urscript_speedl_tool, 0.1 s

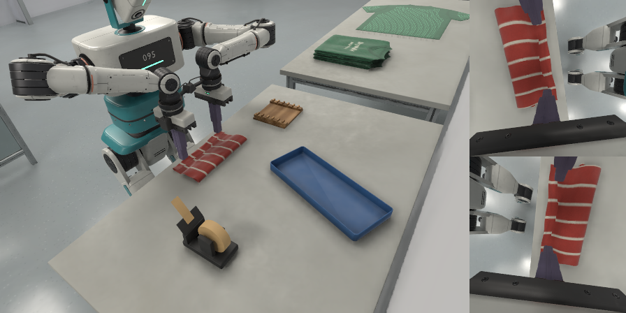R -216 617 781, 0 100 0, 80 0 -60, 0. L -110 617 920, 0 100 0, -80 0 60, 0. Base. Camera 659, -5 63 77, 100 8 0

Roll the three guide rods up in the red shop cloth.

speedl(in_tool([-0.005, 0.069, -0.001, 0.00, 0.00, 0.00]), a=5) # right
rq_move(255) # right
speedl(in_tool([0.023, -0.075, -0.001, 0.00, 0.00, 0.00]), a=5) # left
rq_move(255) # left
set_base([0.000, 0.000, 0.00])
